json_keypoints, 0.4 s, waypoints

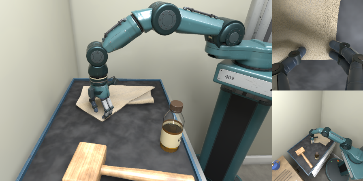R 508 -361 907, 0 0 -100, -9 100 0, 36, tips 0 -26 122, 10 24 123, -10 24 123. Camera 838 87 1316, -66 -56 -50, -66 75 4
{"arm": {"points": [508.0, -360.6, 1026.6, 510.5, -388.8, 906.7, 505.4, -333.2, 906.5], "thumb": [0.0, -25.7, 122.3], "index": [9.7, 24.5, 123.0], "middle": [-9.7, 24.5, 123.0]}}

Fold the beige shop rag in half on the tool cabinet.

{"arm": {"points": [507.4, -360.4, 1024.7, 509.2, -381.6, 904.7, 505.4, -340.0, 904.6], "thumb": [0.0, -17.7, 122.3], "index": [9.7, 16.7, 122.9], "middle": [-9.7, 16.7, 122.9]}}
